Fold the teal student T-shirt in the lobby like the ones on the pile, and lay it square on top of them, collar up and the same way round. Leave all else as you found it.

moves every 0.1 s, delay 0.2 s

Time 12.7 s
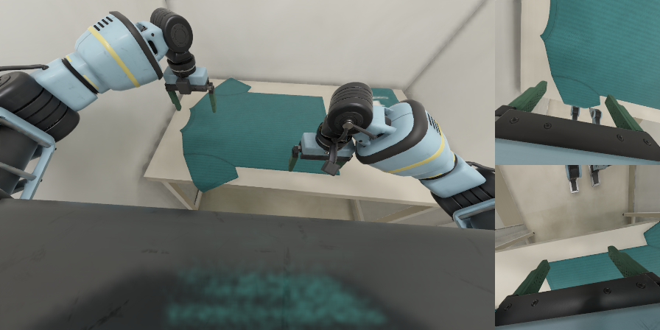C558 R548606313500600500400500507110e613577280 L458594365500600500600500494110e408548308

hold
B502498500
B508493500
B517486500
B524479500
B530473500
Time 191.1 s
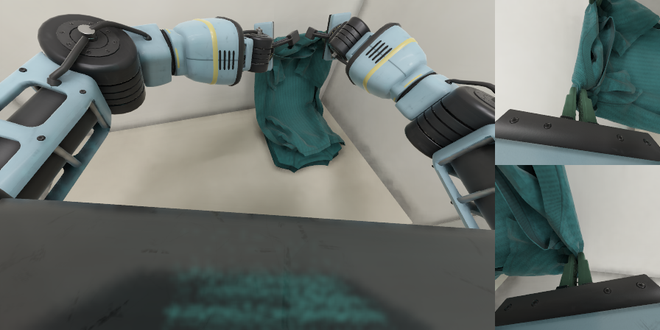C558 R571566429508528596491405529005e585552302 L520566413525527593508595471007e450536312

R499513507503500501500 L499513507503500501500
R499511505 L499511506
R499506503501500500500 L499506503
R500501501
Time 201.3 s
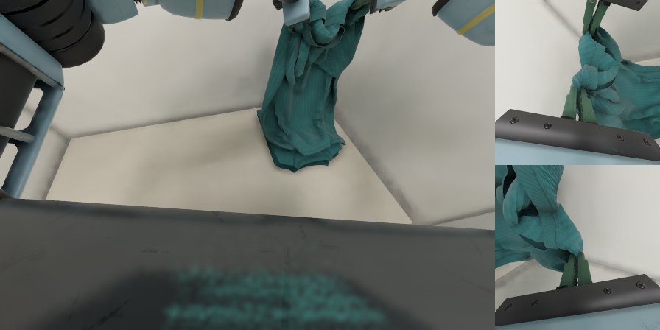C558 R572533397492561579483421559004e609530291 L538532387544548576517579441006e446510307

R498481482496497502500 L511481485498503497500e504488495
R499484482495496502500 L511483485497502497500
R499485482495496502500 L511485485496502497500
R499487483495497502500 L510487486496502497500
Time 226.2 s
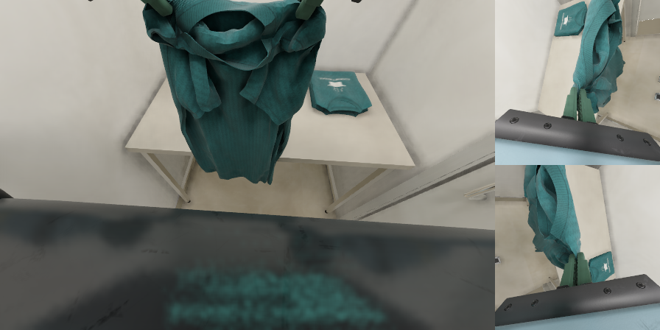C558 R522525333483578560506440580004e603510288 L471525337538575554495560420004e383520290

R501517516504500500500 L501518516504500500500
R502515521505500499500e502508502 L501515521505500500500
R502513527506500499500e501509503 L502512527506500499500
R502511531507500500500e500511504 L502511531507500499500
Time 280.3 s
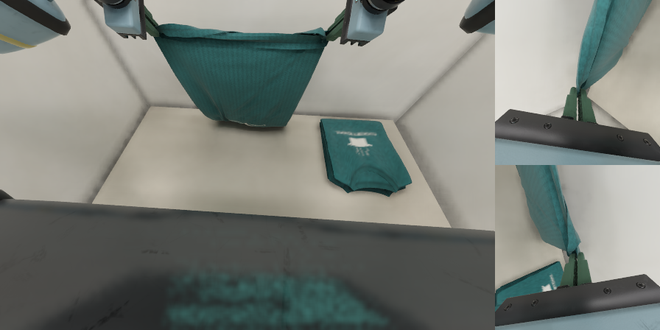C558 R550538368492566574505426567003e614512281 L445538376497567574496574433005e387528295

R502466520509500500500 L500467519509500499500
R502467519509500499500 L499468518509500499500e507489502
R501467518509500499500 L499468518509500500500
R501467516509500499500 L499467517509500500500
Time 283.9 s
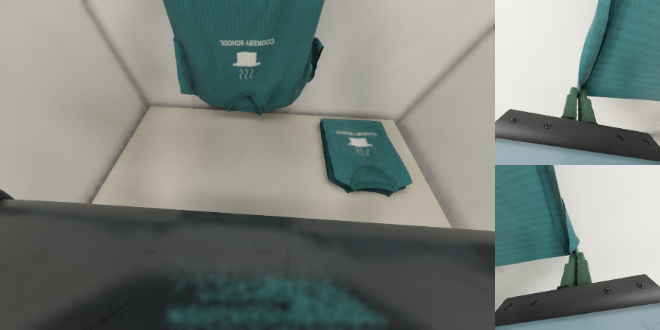C558 R552468394493514599501401514003e595497285 L444469402499515599499599485005e407508300

hold
hold
hold
hold
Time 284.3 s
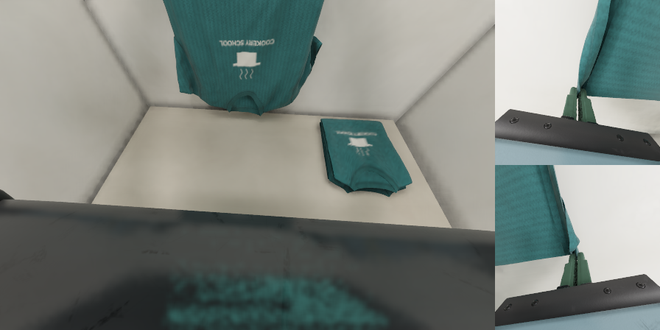C558 R552468394493514599501401514003e595497285 L444469402499515599499599485005e407508300

hold
hold
hold
hold
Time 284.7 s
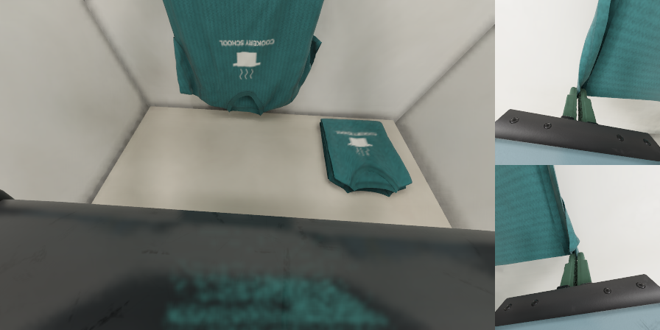C558 R552468394493514599501401514003e595497285 L444469402499515599499599485005e407508300

hold
hold
hold
hold
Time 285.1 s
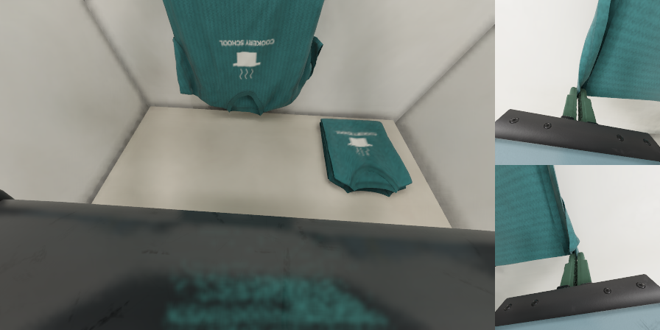C558 R552468394493514599501401514003e595497285 L444469402499515599499599485005e407508300

hold
hold
hold
hold
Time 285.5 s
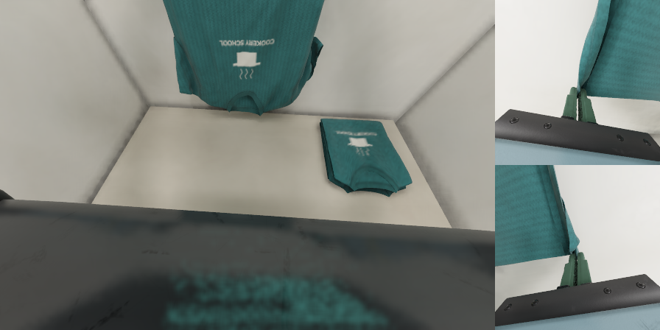C558 R552468394493514599501401514003e595497285 L444469402499515599499599485005e407508300

hold
hold
hold
hold
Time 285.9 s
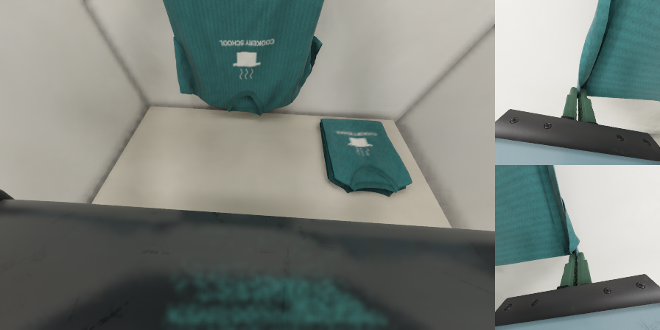C558 R552468394493514599501401514003e595497285 L444469402499515599499599485005e407508300

R500503507 L500503506
R501506513 L501506513501500500500
R500510515 L501509514
R500511513 L501510510
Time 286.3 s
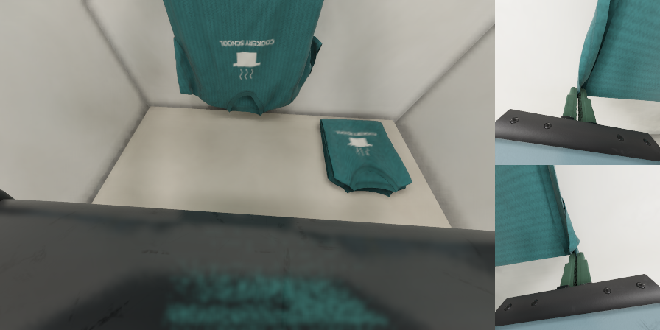C558 R552469397493514599501401514003e593498286 L444470405499514599499599486005e409509301

R501512506 L500512503500500501500
R500514500499500500500 L500515497498500501500
R500517495498500500500 L499517492497499500500e489503497
R500519491497500500500 L499518489496500500500
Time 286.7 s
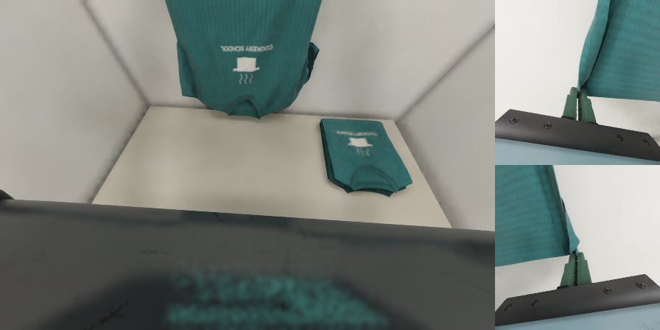C558 R552475400493515599500401515003e594500288 L445475407499515599498599484005e408511301

R500518487495500500500 L498517486495500500500
R500520484494501500500 L498518483494500500500
R499515480494501501500 L499514480495500501500
R498516477494500501500 L499515478494500501500
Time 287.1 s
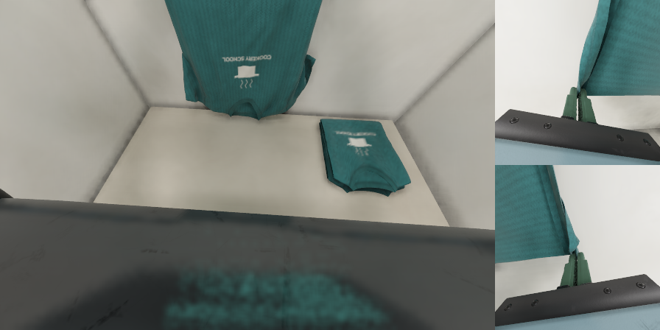C558 R552484396494521598501402521003e600502286 L444484401499522597499597478005e401514300

R499517477494500500500 L498517478494500500500
R499518477494500500500 L498518478494500500500
R498519478493500501500 L498520478493500501500
R499519478493500501500e511499491 L498519478493499501500
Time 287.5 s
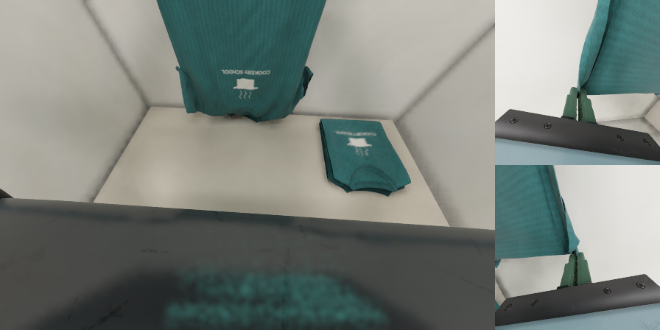C558 R551492386494530595502405530003e606503283 L444492392499531595498595469005e395517297

R499520477493500500500 L498520477494500500500e487502492
R499520476493500500500 L498520477494500500500
R499519476494500501500 L498519477493500500500
R499522477493500501500 L499522478493500501500
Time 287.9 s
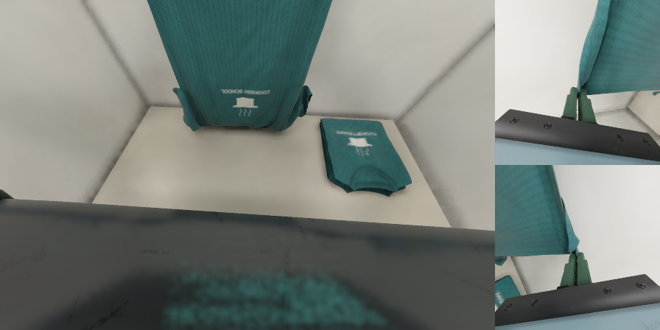C558 R551500375493539592502408539003e611503278 L443500381498539592497592461005e389518293

R499523478493500500500 L499521478494500501500
R499521477494500500500 L498521478494500500500
R498521477494500500500 L498522478494500500500
R498521477494500500500 L498522478494499501500
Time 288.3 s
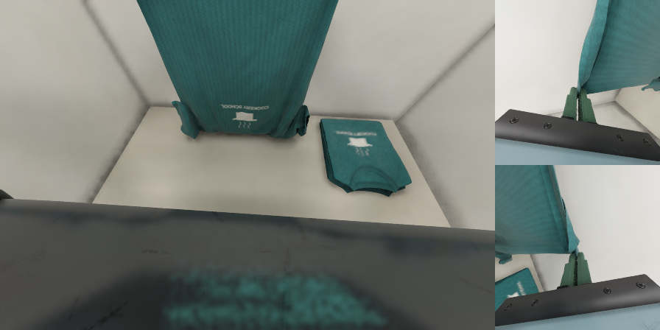C558 R550510365493547588503412548003e616505275 L442509371498548588496588452005e384520290

R499521478494500500500 L499521479494500501500
R500521479495500501500e507500492 L499520480495500500500
R499521479495501501500e507501493 L499520480495500500500
R499520479495501500500 L499520479495500500500
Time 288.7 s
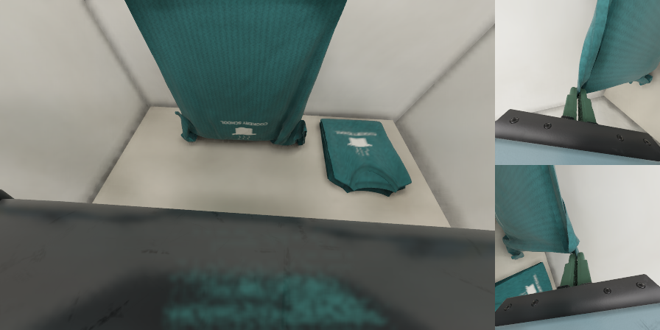C558 R550519355492554584503416555003e620506272 L442519362497555584496584445005e380523287

R499520480495500500500 L499519480495500501500
R499519481495500500500 L499519481495500501500
R499518482495500501500 L499518482495499500500e494500493
R498517482495500500500 L498517483496499500500
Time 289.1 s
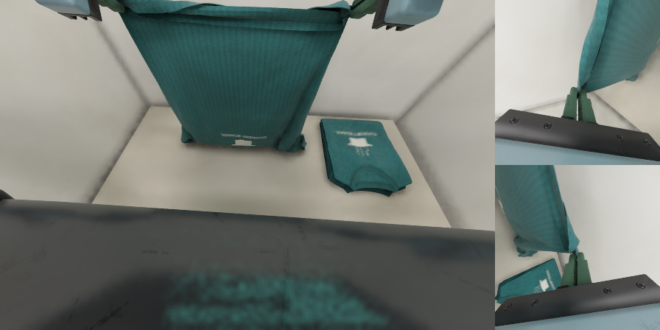C558 R549528346493560580504420560003e622508270 L441527353497561580495579439005e377526284

R499517483496500500500 L498516484496500500500
R499516484496500500500 L498517485496500500500
R499515485496500500500 L499515486496500501500
R499514486496500500500 L499514486496500501500
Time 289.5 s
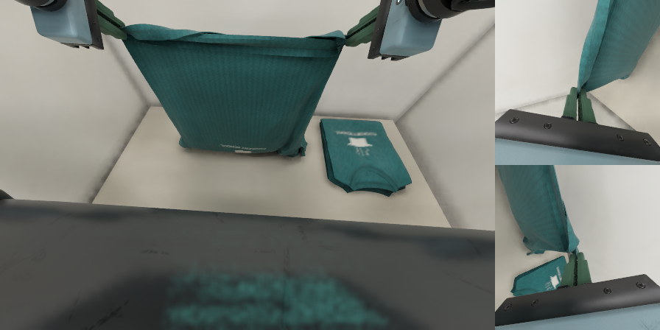C558 R549535338492565576504424565003e624510269 L441535346497565576496576435005e374527282

R499514487497500501500 L499513487497500500500
R499512488497500500500 L499512488497500500500
R500511489497500500500 L499511489497500500500
R500509491e502498496 L499509491498500500500
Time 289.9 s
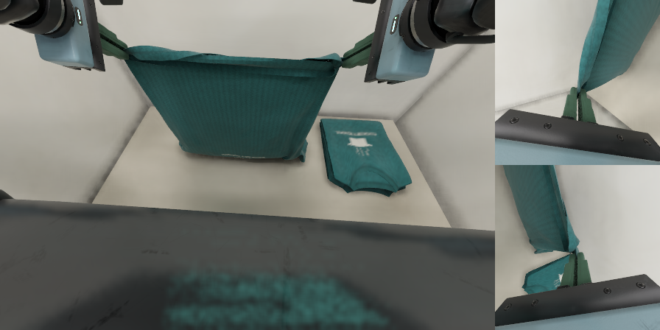C558 R548541332492568573505428569003e625511269 L440541340496569573495572431005e372529280

R500505495499500500500e501497497 L500505495
R500501498499500500500e500500500
hold
hold
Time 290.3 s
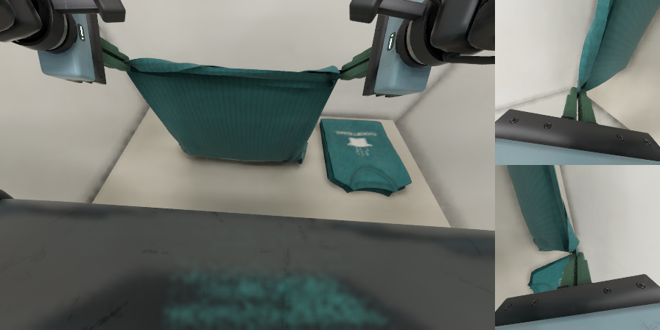C558 R548544330492570571505429570003e626511268 L440543337497570571495571430005e371529279

hold
hold
hold
hold
L500499500
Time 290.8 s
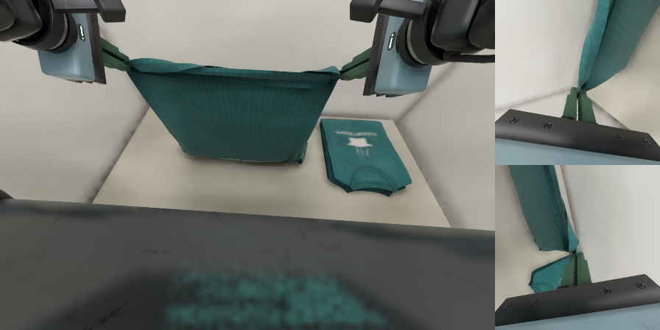C558 R548544330492570571505429571003e626511268 L440543337497570571495571430005e371529279

R500500500
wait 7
R500500501 L500500501
R500500502 L500500502 B499500500
R500500503 L500500502 B497500500
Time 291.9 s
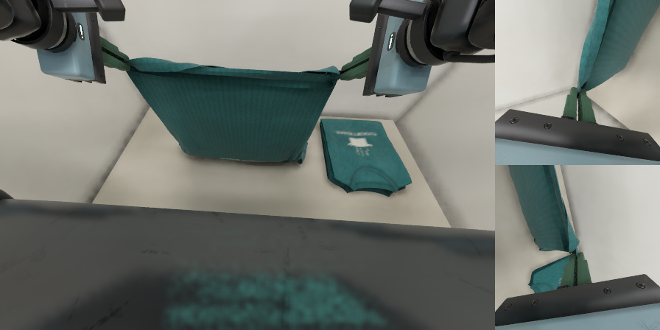C558 R548544330492570571505429571003e626511268 L440543337497570571495571430005e372529279

R500500503 L500500503 B496500500
R501499503 L500500503 B495500500
R501500505 L500500505 B495500500
R501500507 L500500506 B494500500
